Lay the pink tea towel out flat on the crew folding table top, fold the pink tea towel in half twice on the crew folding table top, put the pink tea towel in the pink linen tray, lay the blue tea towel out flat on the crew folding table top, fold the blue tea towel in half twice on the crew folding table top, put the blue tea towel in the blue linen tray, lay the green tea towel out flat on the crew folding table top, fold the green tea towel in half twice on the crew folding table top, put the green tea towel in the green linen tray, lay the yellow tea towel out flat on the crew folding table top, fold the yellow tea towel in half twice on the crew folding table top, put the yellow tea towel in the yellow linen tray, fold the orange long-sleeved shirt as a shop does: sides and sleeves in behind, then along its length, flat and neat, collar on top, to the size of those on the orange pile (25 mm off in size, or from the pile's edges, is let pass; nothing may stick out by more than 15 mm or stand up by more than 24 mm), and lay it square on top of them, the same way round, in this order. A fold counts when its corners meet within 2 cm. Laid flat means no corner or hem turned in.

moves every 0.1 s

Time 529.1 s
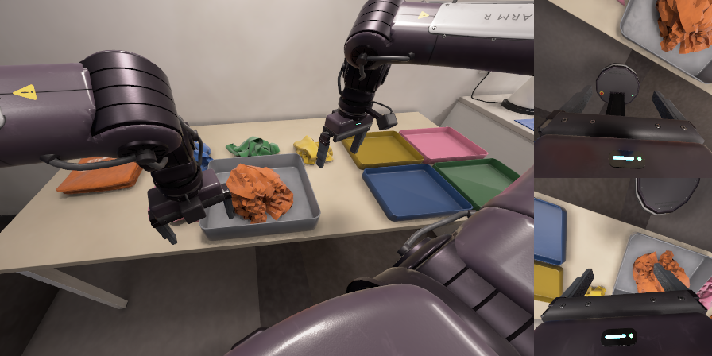C546 R548583353500600500412500452110e594508297 L466589305500600500588500548110e407506254 E472545

R499500498 L500501498
R499498498 L499499498
R499493499e502496500 L499494498e511491507
R499487499e502489501 L499487498e511484507
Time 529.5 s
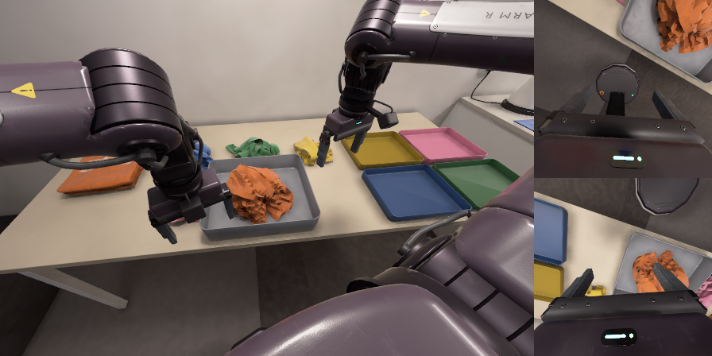C546 R548582353500600500412500452110e594509297 L466588304500600500588500548110e407507254 E472546

R499481498e502483500 L499481498e511478507
R499476498e502481499 L499477498e512476506
R499474498e501480499 L499475498e512475505
R498478498e501482500 L499478498e512477506
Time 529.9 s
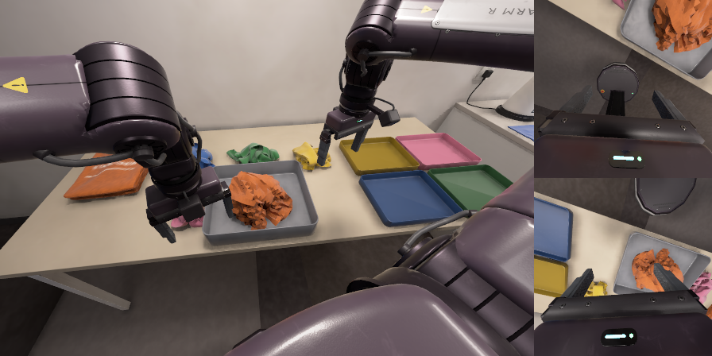C546 R548581353500600500412500452110e594508296 L466587304500600500588500548110e407507253 E472545

R498482499e502484501 L499482499e512479508
R499483499e503484501 L499483499e512479508
R499481498e503483500 L499482498e512478508
R499479498e502482500 L499479498e512477507
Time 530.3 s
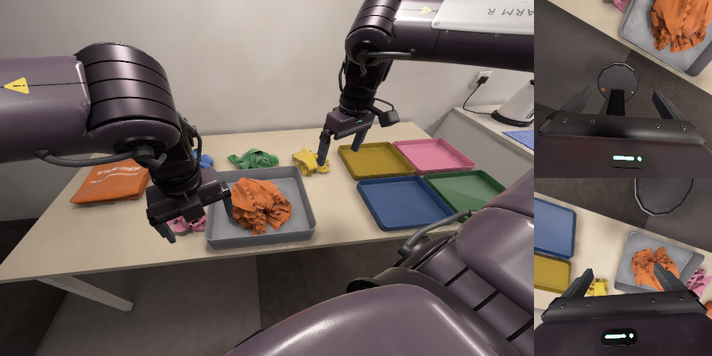C546 R548581353500600500412500452110e593508296 L465587304500600500588500548110e407507253 E472545

R498480498e502483501 L499480498e512478507
R498480498e502483501 L499481498e512478507
R499481498e503483501 L499482498e512478508
R499480499e503482500 L499481498e512477508
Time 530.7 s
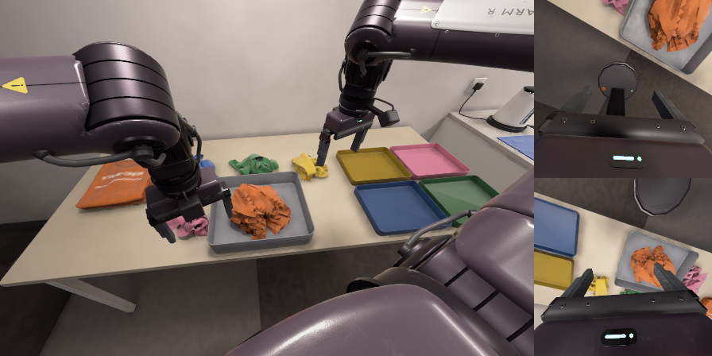C546 R547581353500600500412500452110e593508296 L465587304500600500588500548110e407507253 E472545

R499482499e503483501 L499482498e512478508
R499487498e504486502 L499487498e512481510
R498494498 L499494498
hold
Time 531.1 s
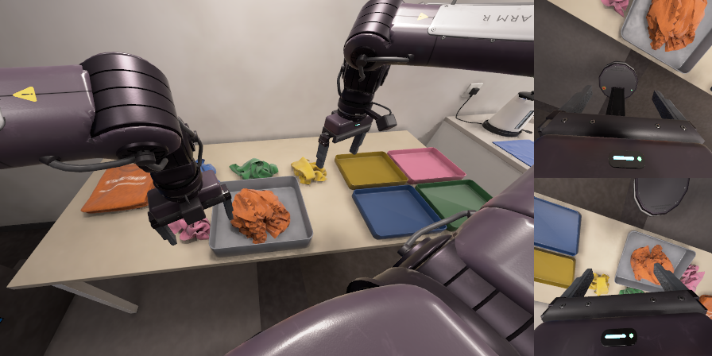C546 R547583353500600500412500452110e594508297 L465589304500600500588500548110e407506254 E472545

hold
R499499498
hold
hold
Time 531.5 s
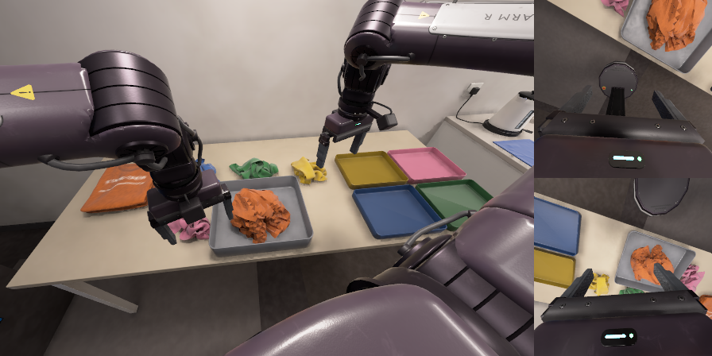C546 R547583353500600500412500452110e594508297 L465589304500600500588500548110e407506253 E472545

L499501498
L501502498500500499500
L504503499501500498500
L507504499501499498500
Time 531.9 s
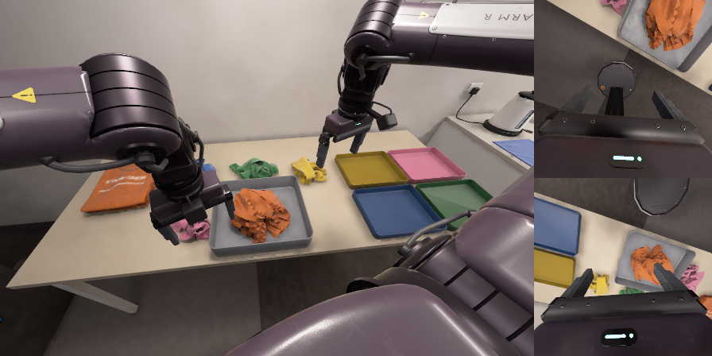C546 R547583353500600500412500452110e594508296 L467589304502600500588499548110e406507254 E472545

L510505499501499497500
L513506500502499495500e507510515
L516507500502498494500e505514516
L519508500502498493500e507515516
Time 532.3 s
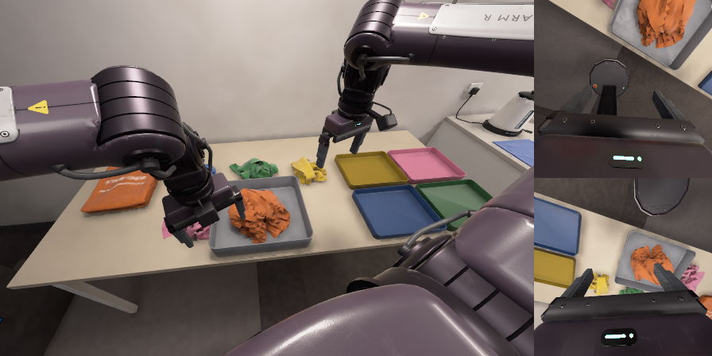C546 R547583353500600500412500452110e594508297 L473592305509600502586491550110e405512257 E472545

L522508500502497491500e507516517
L526507500502496490500e506518517
L528506500502495489500e506521517
L531504499501495487500e506525517
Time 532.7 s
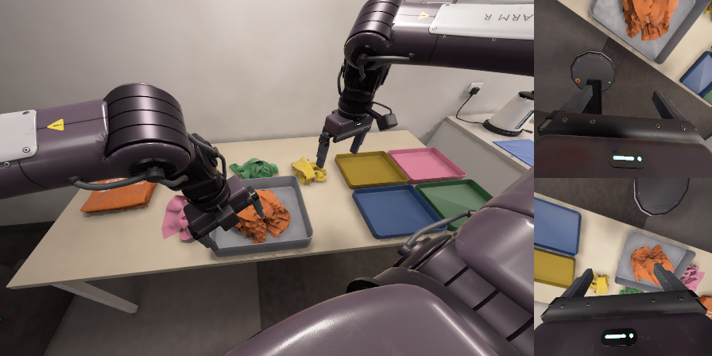C546 R547583353500600500412500452110e594508297 L486595306524597506580477555110e402520261 E472545

L533501500501493485500e505527517
L534499501501491484500e505529516
L535496502501490483500e506531516
L535492502500488481500e506534514
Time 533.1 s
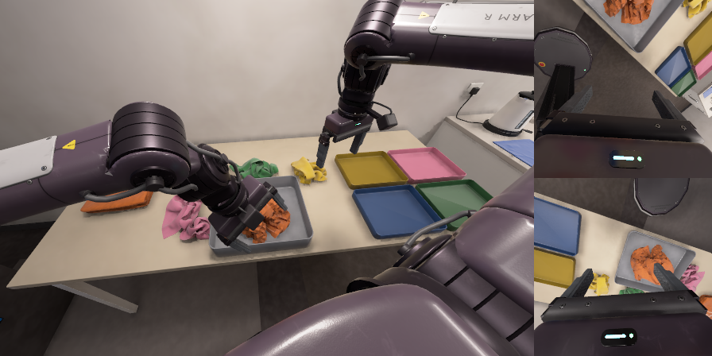C546 R547583353500600500412500452110e594508296 L501594307546588512564458565110e400535264 E472545

L534488503498486480500e505536512
L531484506497485478500e507539510
L528479509496483477500e509541509
L523477511494481476500e509541506
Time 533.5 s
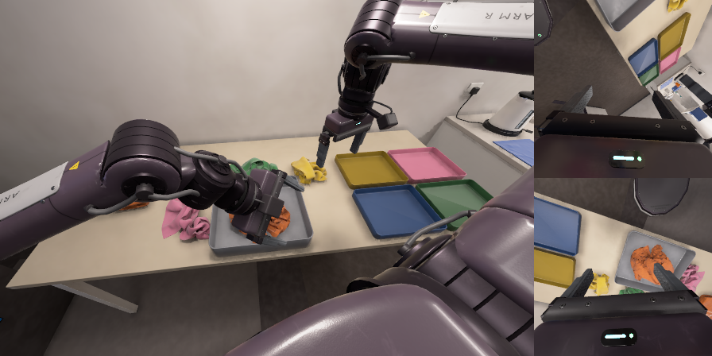C546 R547583353500600500412500452110e594508296 L515585311568570522529447580110e398552266 E472545

L518475513492480475500e510542503
L510473517491478474500e511543500
L502472521489476473500e513544497
L493474524487475473500e514545494
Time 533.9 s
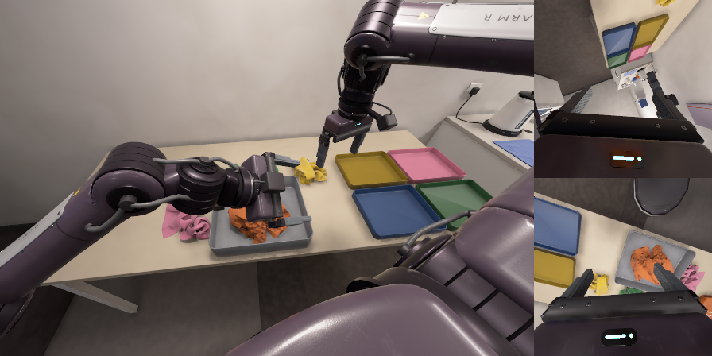C546 R547583353500600500412500452110e594508297 L518574320580545539480459589110e399573262 E472545

L484477527486474472500e516543491
L475482529484473471500e517543488
L466488530483472471500e518541486
L458494530482472471500e520539483
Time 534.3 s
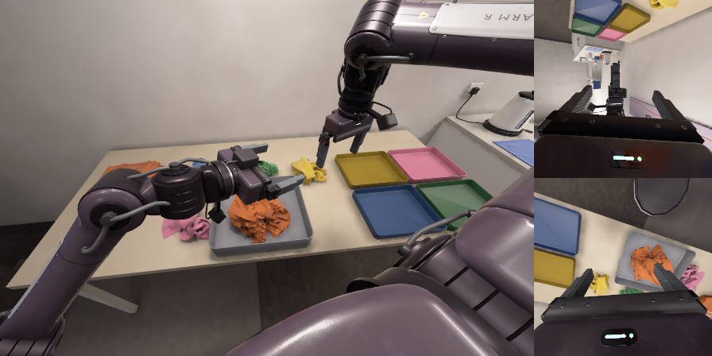C546 R547583353500600500412500452110e594508296 L508567332576526560439493579110e402593253 E472545

L450502529481471470500e522537480
L443511527480470470500e523535477
L437520523480470471500e524533475
L433528517480470472500e525530473
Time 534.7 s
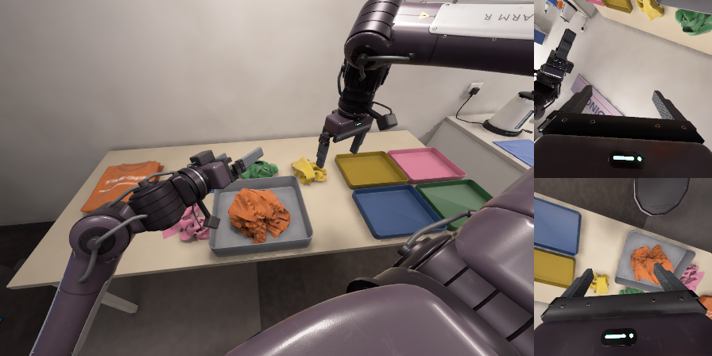C546 R547583353500600500412500452110e594508297 L480573345549519585421551534110e409609239 E472545

L430537510480469472500e525527472
L428542502480467471500e525523471
L426544495481465469500e527520470
L426543487483463467500e528517470
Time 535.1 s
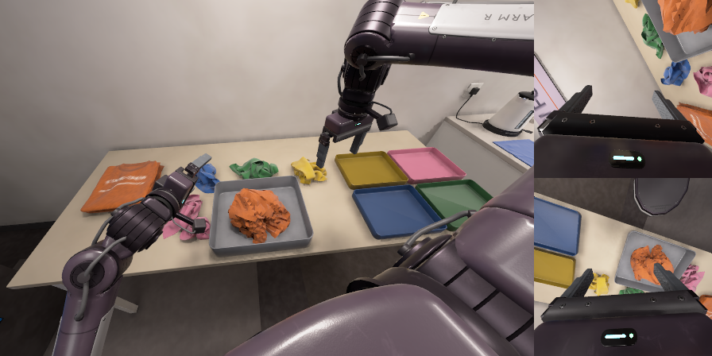C546 R547583353500600500412500452110e594508297 L449591346514532594451585479110e419620222 E472545

L427545478485462466500e527513471
L430548468485460466500e525510472
L434551458486460466500e522506473
L439554448486460467500e518503473
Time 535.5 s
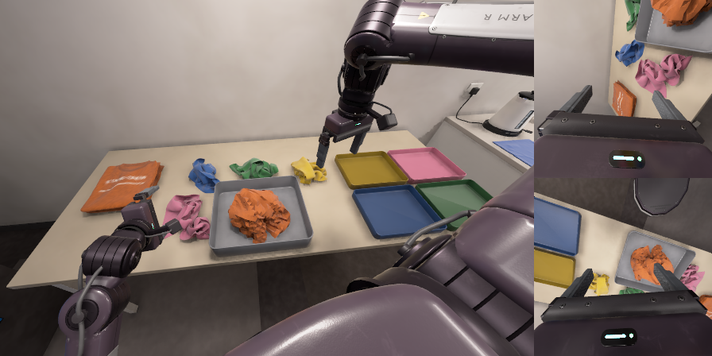C546 R547583353500600500412500452110e594508297 L423610333485551585511586451110e434626205 E472545

L440553437486457466500e514500476
L441546431488455467500e509499482
L447533435491458471500e501499490
L456521442493464475500e493499495
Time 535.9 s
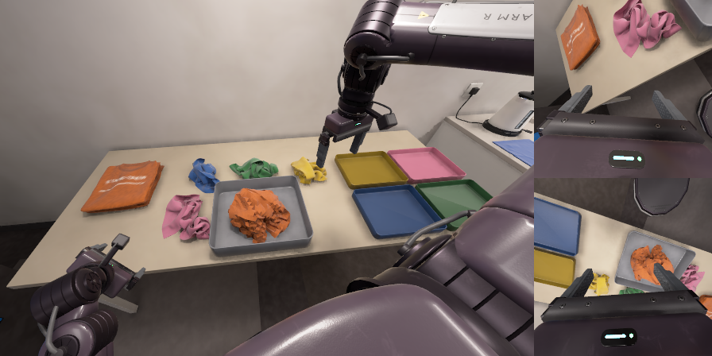C546 R547583353500600500412500452110e594508297 L397632301469579554581551471110e451626197 E472545

L464514449495468479500e488499495
L472512452496471482500e487500492
L478512454497474484500
L484511456497476485500
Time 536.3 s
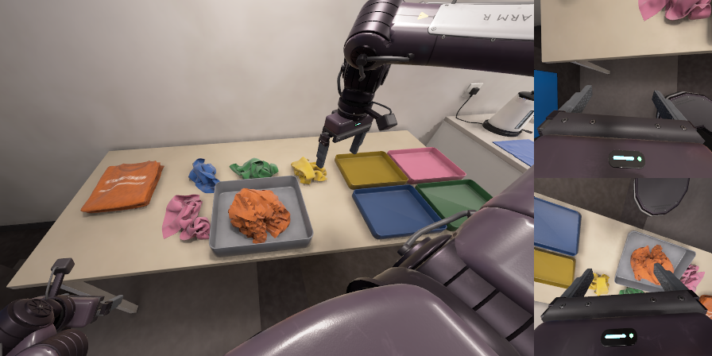C546 R547583353500600500412500452110e594508297 L387639280474590536597525508110e456625199 E472545

L489509460497478487500
L492509464498481488500
L495508468498483489500
L498507473498486491500e498499490
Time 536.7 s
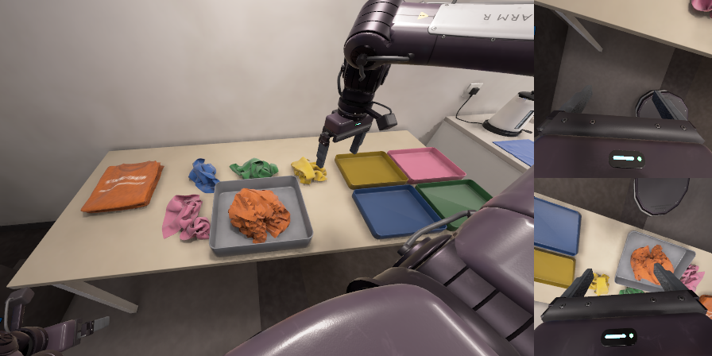C546 R547583353500600500412500452110e594508297 L385643265482595526593508535110e458625198 E472545

L499506477498488493500
L499505481499490494500
L499504485499493495500
L499503490500496497500
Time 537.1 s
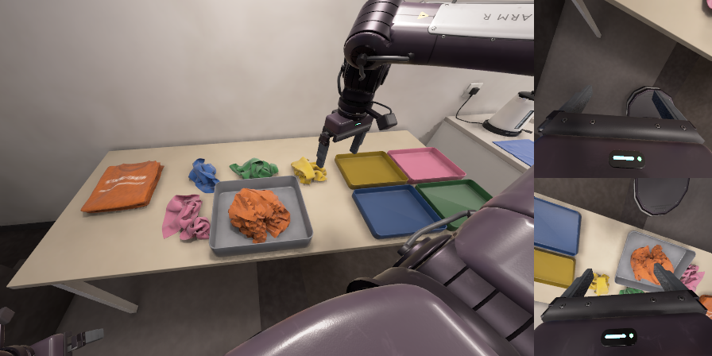C546 R547583353500600500412500452110e594508297 L386644258487597523588501547110e460624198 E472545

L498502495500498499500
hold
hold
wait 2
L498502498
